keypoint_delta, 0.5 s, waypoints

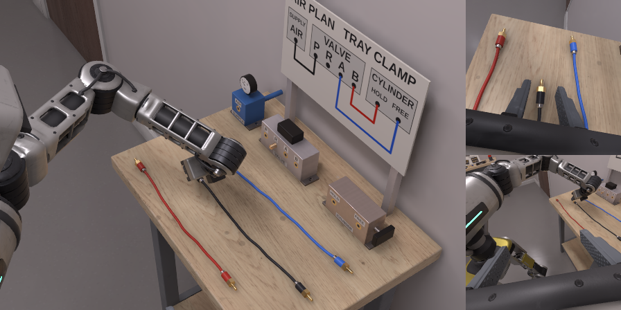R -138 745 435, -27 45 85, 95 -5 32, 110. L -82 1031 1026, -34 72 60, 87 0 50, 39. Base. Camera 1079, 0 70 72, 100 0 0

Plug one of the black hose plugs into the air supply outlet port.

R500500500 L502531498498500497506500503
